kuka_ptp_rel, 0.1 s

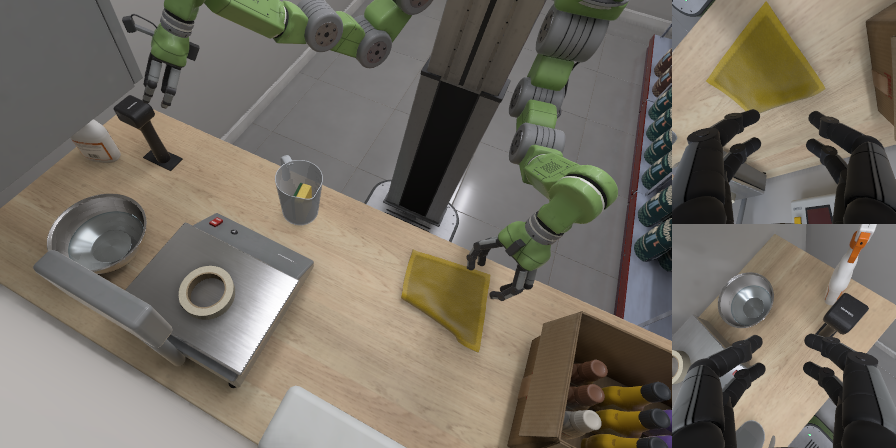R joints 34 38 70 19 142 115 -113, 623 -566 315, 44 -29 -85, -72 -68 -15, 46, tips 18 -31 146, 18 31 147, -18 31 147, -18 -31 146. L joints 11 14 65 48 133 149 -9, 617 248 183, 27 -17 -95, 56 83 1, 54, tips 18 35 146, 18 -35 147, -18 -36 147, -18 36 147. Torso joints 740. Camera 1083 86 909, -49 -21 -84, -46 89 5

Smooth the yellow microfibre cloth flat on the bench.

R: GRIP(46.4)
L: PTP_REL {A1 -2.13, A2 -3.15, A3 -2.47, A4 5.80, A5 -0.61, A6 -2.90, A7 8.53}
L: GRIP(52.3)
